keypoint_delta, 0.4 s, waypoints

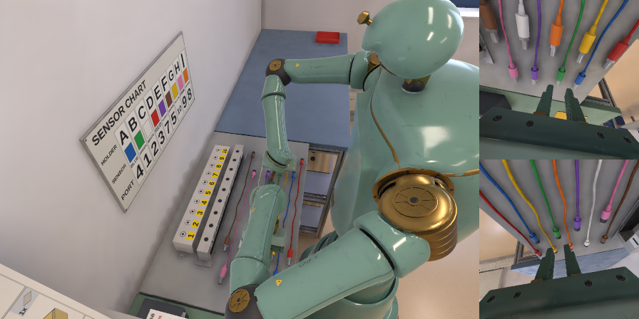R 115 776 713, 14 81 57, -97 0 24, 20. L 23 776 338, -10 91 -41, 97 0 -24, 24. Base. Camera 836, -3 72 70, 100 5 0

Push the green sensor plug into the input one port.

R499527503499500500499500500 L502527501499500500499500500
